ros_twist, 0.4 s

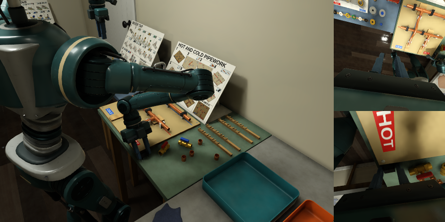R 202 -241 17, -14 -42 -90, 95 -32 0, 36. L 444 151 363, 0 0 -100, -40 -92 0, 30. Base. Camera -301 -658 683, 70 43 -58, 53 -85 1

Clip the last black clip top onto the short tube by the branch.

right_twist: {linear: {x: 0.000, y: 0.000, z: 0.004}, angular: {x: 0.00, y: 0.00, z: 0.00}}
right_gripper: {position: 0.000}
left_twist: {linear: {x: 0.000, y: 0.000, z: 0.000}, angular: {x: 0.00, y: 0.00, z: 0.00}}
left_gripper: {position: 0.030}
cmd_vel: {linear: {x: 0.000, y: 0.000}, angular: {z: 0.000}}
